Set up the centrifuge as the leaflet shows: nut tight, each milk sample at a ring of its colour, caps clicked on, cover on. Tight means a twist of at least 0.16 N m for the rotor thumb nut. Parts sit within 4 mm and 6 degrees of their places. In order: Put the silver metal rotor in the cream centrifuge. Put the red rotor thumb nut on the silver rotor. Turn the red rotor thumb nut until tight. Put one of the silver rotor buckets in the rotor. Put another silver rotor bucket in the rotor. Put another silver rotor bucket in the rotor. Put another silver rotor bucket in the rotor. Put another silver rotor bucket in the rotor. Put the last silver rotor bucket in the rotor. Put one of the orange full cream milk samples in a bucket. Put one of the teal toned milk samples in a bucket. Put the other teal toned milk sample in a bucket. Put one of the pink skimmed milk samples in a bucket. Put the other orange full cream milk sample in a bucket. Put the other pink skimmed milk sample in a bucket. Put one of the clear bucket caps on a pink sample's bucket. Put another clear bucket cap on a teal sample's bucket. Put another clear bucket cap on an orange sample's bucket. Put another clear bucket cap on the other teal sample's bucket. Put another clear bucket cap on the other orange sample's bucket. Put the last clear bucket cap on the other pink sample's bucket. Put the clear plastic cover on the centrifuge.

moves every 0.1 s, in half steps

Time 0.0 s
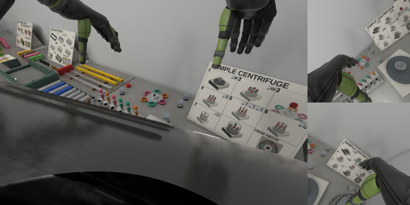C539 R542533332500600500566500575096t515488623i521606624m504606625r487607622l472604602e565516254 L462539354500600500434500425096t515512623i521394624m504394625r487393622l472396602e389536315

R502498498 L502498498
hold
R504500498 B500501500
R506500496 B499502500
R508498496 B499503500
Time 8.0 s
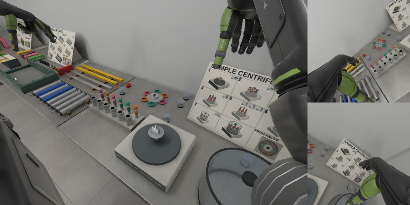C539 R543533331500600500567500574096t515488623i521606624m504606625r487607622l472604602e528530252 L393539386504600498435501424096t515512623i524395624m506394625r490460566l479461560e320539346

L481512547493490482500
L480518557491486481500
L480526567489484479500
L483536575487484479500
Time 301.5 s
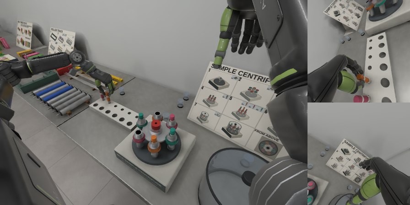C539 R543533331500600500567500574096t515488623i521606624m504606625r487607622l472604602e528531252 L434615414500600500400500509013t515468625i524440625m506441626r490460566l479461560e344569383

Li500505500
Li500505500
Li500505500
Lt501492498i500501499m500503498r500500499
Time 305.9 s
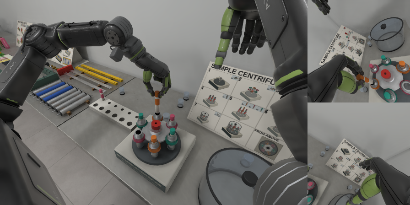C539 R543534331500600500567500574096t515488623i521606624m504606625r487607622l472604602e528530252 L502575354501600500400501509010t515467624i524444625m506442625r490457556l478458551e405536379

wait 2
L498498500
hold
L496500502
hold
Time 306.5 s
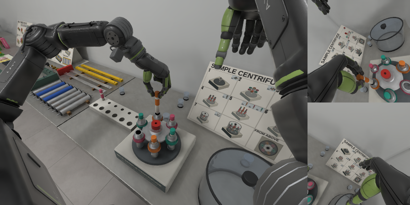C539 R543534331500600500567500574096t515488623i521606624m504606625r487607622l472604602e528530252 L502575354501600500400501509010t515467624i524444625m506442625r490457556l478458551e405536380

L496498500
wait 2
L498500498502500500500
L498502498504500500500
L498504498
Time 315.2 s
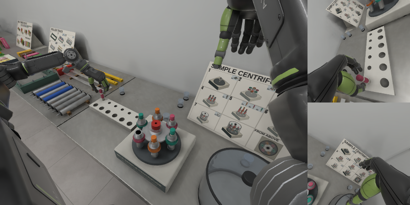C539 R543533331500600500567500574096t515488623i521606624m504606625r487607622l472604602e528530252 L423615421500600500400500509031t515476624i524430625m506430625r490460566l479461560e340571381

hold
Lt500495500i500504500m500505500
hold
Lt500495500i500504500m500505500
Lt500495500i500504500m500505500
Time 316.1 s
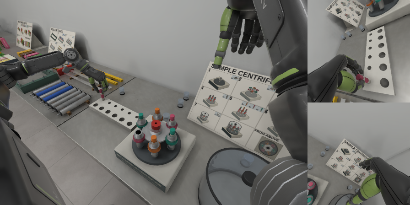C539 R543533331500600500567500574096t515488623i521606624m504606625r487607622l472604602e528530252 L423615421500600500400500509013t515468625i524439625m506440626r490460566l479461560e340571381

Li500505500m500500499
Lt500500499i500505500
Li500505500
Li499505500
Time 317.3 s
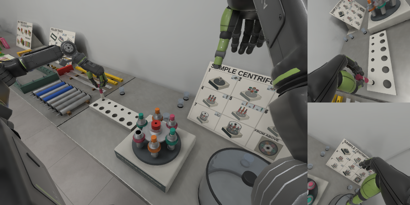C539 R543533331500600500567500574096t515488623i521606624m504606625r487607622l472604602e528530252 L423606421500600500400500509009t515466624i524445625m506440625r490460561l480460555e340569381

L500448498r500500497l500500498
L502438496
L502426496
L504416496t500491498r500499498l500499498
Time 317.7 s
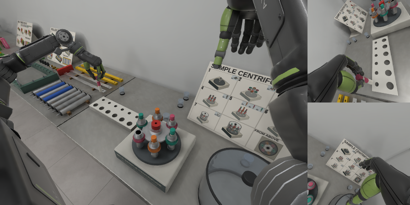C539 R543533331500600500567500574096t515488623i521606624m504606625r487607622l472604602e528530252 L423592421500600500400500509009t515466624i524445625m506440625r490460558l479460553e342566382

L504408494e522464507
L511406483
L522412467m500506498r499499499l500499499
L537432444
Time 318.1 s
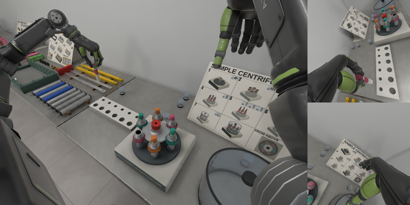C539 R543533331500600500567500574096t515488623i521606624m504606625r487607622l472604602e528530252 L426576418500600500400500509009t515466624i524445625m506440625r490459557l479459551e347559383

L549456423
L555478414i499503499r500498499e512480499
L557490414
L557496414t501489496i499504498m499506497
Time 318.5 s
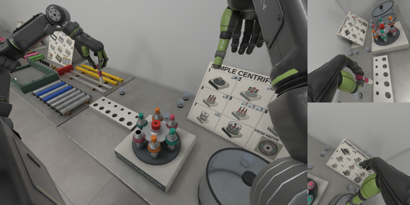C539 R543533331500600500567500574096t515488623i521606624m504606625r487607622l472604602e528531252 L438570399500600500400500509009t515466624i524445625m507440625r490457556l478458551e350555384

L556496410t500491497
L554498410e524474502
L557498412i499503499
L557496412500500498500m500505498
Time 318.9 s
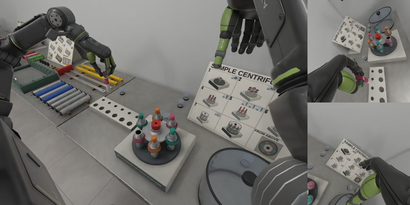C539 R543533331500600500567500574096t515488623i521606624m504606625r487607622l472604602e528530252 L449570383500600500400500509009t515466624i524446625m506440625r490457555l478458551e356549384

L557498412
L557498414e550462497
L557496412
L557496412
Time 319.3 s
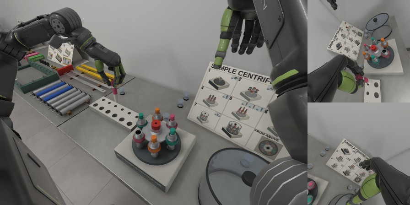C539 R543534331500600500567500574096t515488623i521606624m504606625r487607622l472604602e528531252 L462570364500600500400500509009t515466624i523445625m506440625r490457555l478458551e367542384

L555496412
L555498416e565456482
L553498418
L551498423
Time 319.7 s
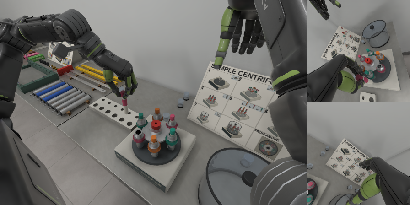C539 R543534331500600500567500574096t515488623i521606624m504606625r487607622l472604602e528531252 L475569344500600500400500509009t515466624i523445625m506440625r490457555l478458551e381533381

L546498429500500498500
L540498439e552470475
L533496452m500506498
L522502465
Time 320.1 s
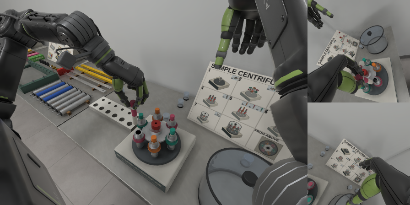C539 R543534331500600500567500574096t515488623i521606624m504606625r487607622l472604602e528530252 L484569332501600500400501509009t515466624i523445625m506440625r490457555l478458551e393526375

L511514479
L503520492
L498516498
L496512500500500498500
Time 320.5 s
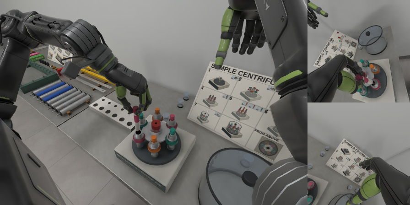C539 R543534331500600500567500574096t515488623i521606624m504606625r487607622l472604602e528530252 L485573330501600500400501509009t515466624i523445625m506440625r490457555l478458551e396526375

L496512500
L498508500
L498502498
hold
hold
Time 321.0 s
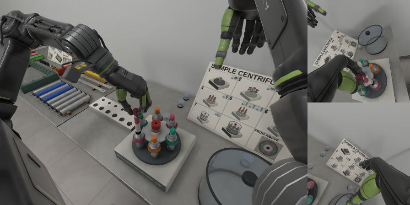C539 R543534331500600500567500574096t515488623i521606624m504606625r487607622l472604602e528530252 L485575330501600500400501509009t515466624i523445625m506440625r490457555l478458551e396527375

hold
L496498500
L496498502
L496498502
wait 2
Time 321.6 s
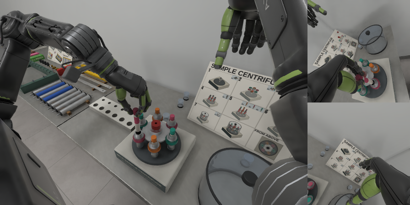C539 R543534331500600500567500574096t515488623i521606624m504606625r487607622l472604602e528530252 L485575331502600500400501509009t515466624i523445625m506440625r490457555l478458551e396527375

L496502496502500500500
L496504496504500498500
L496502496504500498500
L496502496504500498500t499492498i500502500m500507497
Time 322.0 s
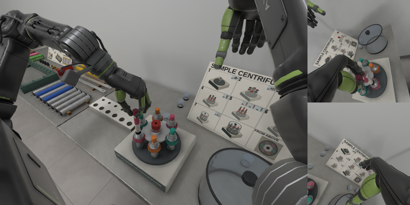C539 R543534331500600500567500574096t515488623i521606624m504606625r487607622l472604602e528530252 L485576330502600502400502509009t515466624i523445625m506440625r490457555l478458551e396526375

L494504496
L496506496
L498508498t500490497i499503499m500508497
L498510498502500500500e502496498
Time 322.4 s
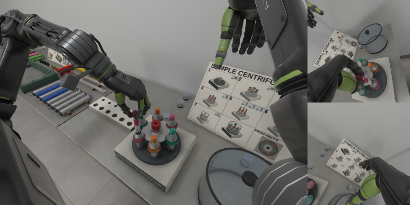C539 R543534331500600500567500574096t515488623i521606624m504606625r487607622l472604602e528530252 L484577330503600503400503509009t514466624i524446625m506440625r490457555l478458551e396526375

L498510500
L498508500
L498506500
hold
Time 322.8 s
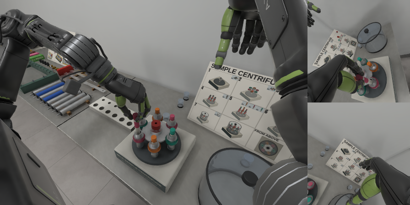C539 R543534331500600500567500574096t515488623i521606624m504606625r487607622l472604602e528530252 L484579330503600504400503509009t514466624i523446625m507440625r490457555l478458551e396526375

hold
hold
L498506498
L498514498
L496522500
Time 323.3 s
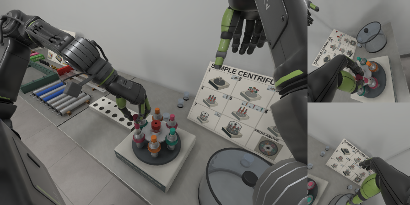C539 R543534331500600500567500574096t515488623i521606624m504606625r487607622l472604602e528530252 L484581330503600504400502509009t514466624i523446625m507440625r490457555l478458551e397526375

L496526500
L496528500
L498530498e504504502
L498530498
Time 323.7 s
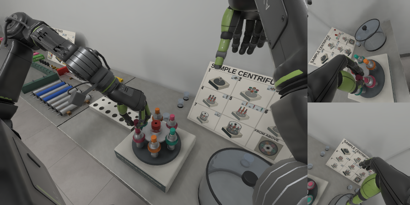C539 R543534331500600500567500574096t515488623i521606624m504606625r487607622l472604602e528530252 L484588330503600504400502509009t514466624i523446625m507440625r490457555l478458551e398528376

L498526498
L498520498
L498514498
L498510498
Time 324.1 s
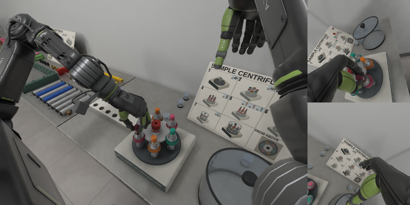C539 R543534331500600500567500574096t515488623i521606624m504606625r487607622l472604602e528530252 L484593330503600504400503509009t514466624i523446625m507440625r490457555l478458551e399529376

L496508500
L496506500
L496506500
hold
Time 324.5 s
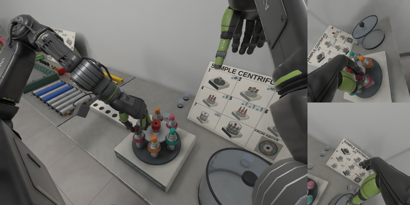C539 R543534331500600500567500574096t515488623i521606624m504606625r487607622l472604602e528530252 L484594330503600504400503509009t514466624i523446625m507440625r490457555l478458551e400530377

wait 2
Lt500495499i500501500m499504499
Lt500499500i500501500m500501500
L498496500t500502500i500498500m500498500
Lt500504500i500495500m501496500
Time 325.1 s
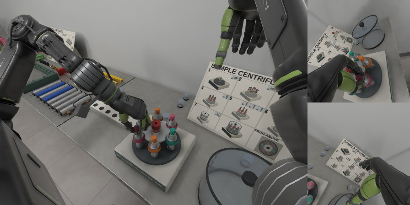C539 R543534331500600500567500574096t515488623i521606624m504606625r487607622l472604602e528531252 L484595330503600504400502509011t514468625i524445625m506439626r490457555l478458551e400530377

Lt500510500i501486500m500489500r500501502l500501501
Lt501518500i500480500m500481500r500504504l500501503
Lt501514500i500483500m500486500r500501505l501502506
Li499489500r500501503l500500504
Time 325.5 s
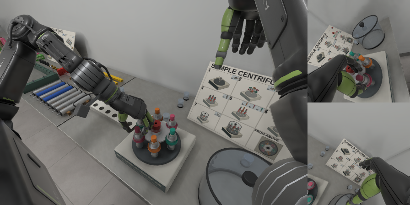C539 R543534331500600500567500574096t515488623i521606624m504606625r487607622l472604602e528531252 L484594330503600504400503509043t515483625i524427625m507422626r490459559l478460554e399530377

Lt500502500i500495500m500499500r500500506l500501503
Ll500500502
Lr500501505
Lr500500502l500500502
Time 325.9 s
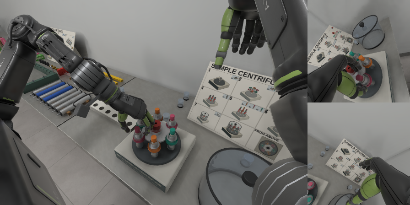C539 R543534331500600500567500574096t515488623i521606624m504606625r487607622l472604602e528531252 L484594330503600504400503509049t515485625i524422625m507421626r490460566l478460557e399530377

hold
Ll500500502
L498492498
L498480498
L496468502
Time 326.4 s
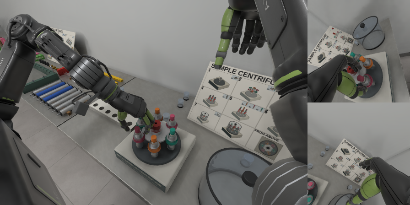C539 R543534331500600500567500574096t515488623i521606624m504606625r487607622l472604602e528531252 L484592330503600504400502509049t515485625i524422625m507421626r490460566l478460559e399529376

L494456506e482488497
L487458521498500500500
L475470544
L462484567498500502500
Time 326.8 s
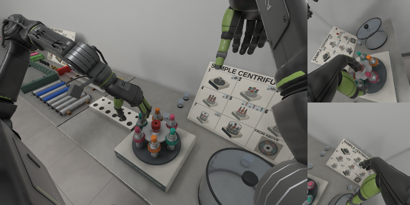C539 R543534331500600500567500574096t515488623i521606624m504606625r487607622l472604602e528530252 L481585336503600503400502509049t515485625i524422625m507421626r490460566l478460559e393529378

L453492581498500502500e426538531
L447498588496500502500
L446498590
L448500591498500502500e429544519
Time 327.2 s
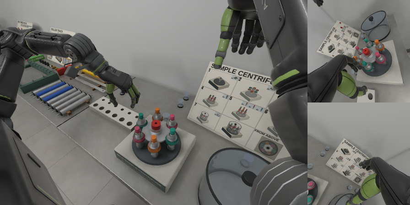C539 R543533331500600500567500574096t515488623i521606624m504606625r487607622l472604602e528531252 L470584356502600501400501509049t515485625i524422625m507421626r490460566l478460559e376539384

L452504591
L458510593498500502500
L462514595
L468518598
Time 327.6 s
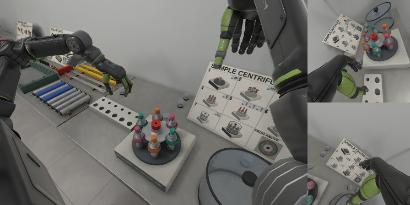C539 R543534331500600500567500574096t515488623i521606624m504606625r487607622l472604602e528530252 L462587373501600499400501509049t515485625i524422625m507421626r490460566l478460559e364549387

L470524596e474530502
L474528596
L478526596
L480528597
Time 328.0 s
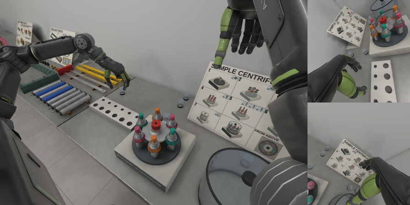C539 R543533331500600500567500574096t515488623i521606624m504606625r487607622l472604602e528531252 L456593397501600499400501509049t515485625i524422625m507421626r490460566l478460559e359556388

L482530597
L480532595e510514507
L478530594
L478526592
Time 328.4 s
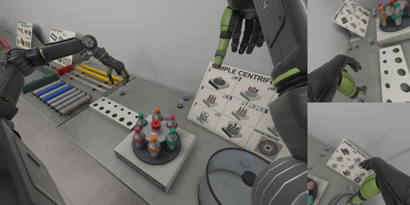C539 R543533331500600500567500574096t515488623i521606624m504606625r487607622l472604602e528530252 L451600418500600499400501509049t515485625i524422625m507421626r490460566l478460559e361560389

L478528592
L480530589
L479536587
L485542575
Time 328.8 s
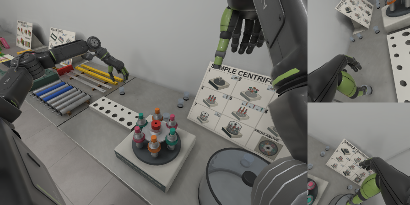C539 R543533331500600500567500574096t515488623i521606624m504606625r487607622l472604602e528530252 L447608438501600499400501509049t515485625i524422625m507421626r490460566l478460559e368564392

L490550557
L492552537e533520508
L495548520
L499536508
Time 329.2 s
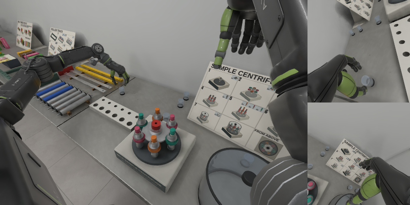C539 R543534331500600500567500574096t515488623i521606624m504606625r487607622l472604602e528531252 L446618445500600499400500509049t515485625i524422625m507421626r490460566l478460559e375569393

L498526502
L500514498
hold
hold
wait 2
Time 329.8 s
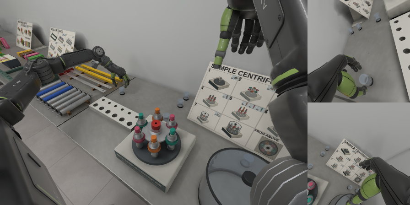C539 R543533331500600500567500574096t515488623i521606624m504606625r487607622l472604602e528530252 L446622446500600500400500509049t515485625i524422625m507421626r490460566l478460559e375571393

hold
L502496496
hold
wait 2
L498504498
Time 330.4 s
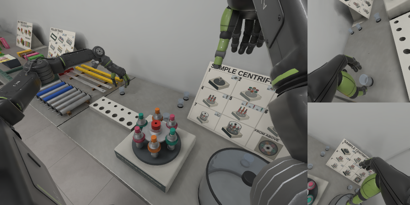C539 R543533331500600500567500574096t515488623i521606624m504606625r487607622l472604602e528531252 L446622446500600500400500509049t515485625i524422625m507421626r490460566l478460559e375571393

L498512498
L496518498
L496518498
L498518498
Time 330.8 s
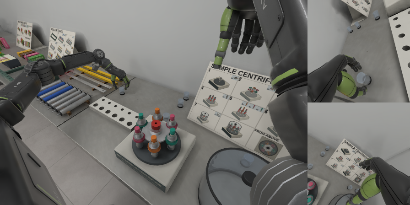C539 R543533331500600500567500574096t515488623i521606624m504606625r487607622l472604602e528531252 L445626446500600500400500509049t515485625i524422625m507421626r490460566l478460559e375573393

L500516496
L500514496
L500510498
L502504498
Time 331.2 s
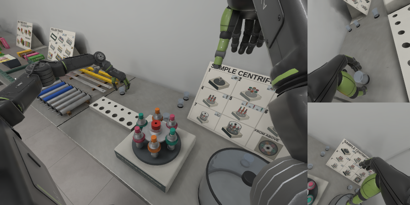C539 R543533331500600500567500574096t515488623i521606624m504606625r487607622l472604602e528531252 L445630446500600500400500509049t515485625i524422625m507421626r490460566l478460559e375575393

hold
hold
hold
Lt500495500i500505500m500506500
hold
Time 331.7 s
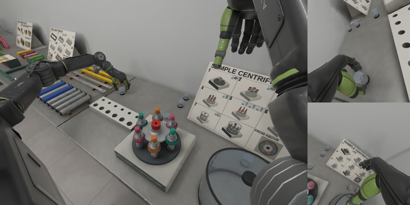C539 R543533331500600500567500574096t515488623i521606624m504606625r487607622l472604602e528531252 L446630446500600500400500509044t515483625i524424625m507424626r490460566l478460559e375575393

Lt500495500i500505500m500506500
Lt500495500i500505500m500506500
Lt500496500i500505500m500506500
Lt500495500i500505500m500506500
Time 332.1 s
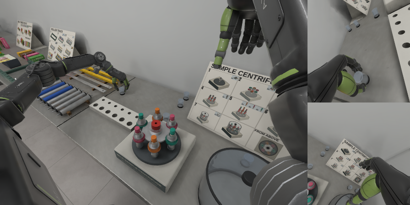C539 R543533331500600500567500574096t515488623i521606624m504606625r487607622l472604602e528531252 L446630446500600500400500509031t515477625i524430625m507432626r490460566l478460559e375575393

Lt500495500i500505500m500506500
Lt500495500i500505500m500506500
Lt500500499i500505500m500501499
Li500506500
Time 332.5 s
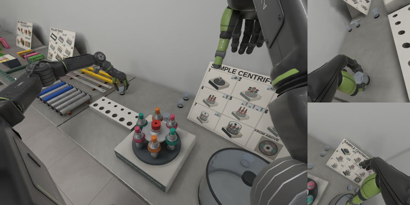C539 R543533331500600500567500574096t515488623i521606624m504606625r487607622l472604602e528531252 L446630446500600500400500509027t515477625i524435626m507434626r490460566l478460559e375575393

Lt501490498i499503499m499506498
Lt502476494i499507497m499512496r500500497l501500498
Lt503472492i498509496m499513495
L500492498r500500497l501500497
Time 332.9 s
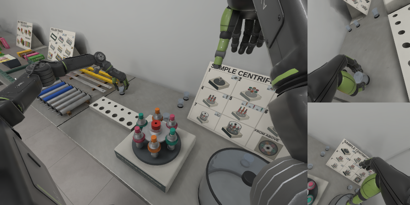C539 R543533331500600500567500574096t515488623i521606624m504606625r487607622l472604602e528531252 L446630446500600500400500509024t516474624i524436625m506435626r490460563l479460558e375575393

L500482496t502475493i498510497m500513495r500500497
L502470494t501476493r500500497l500500498
L503460488r500500497l500500498
L506456476e490474499
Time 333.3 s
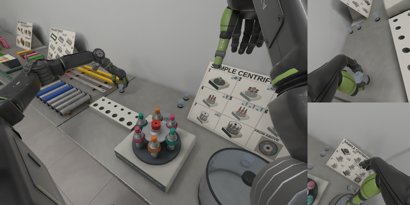C539 R543533331500600500567500574096t515488623i521606624m504606625r487607622l472604602e528531252 L446624444501600500400501509024t516474624i524436625m507435626r490460560l479460555e374573393

L511456459r500500497l500499498
L518456443
L522454428m499514494l500499498
L525456418t501474492i499511497m499515494r500499498l500499498
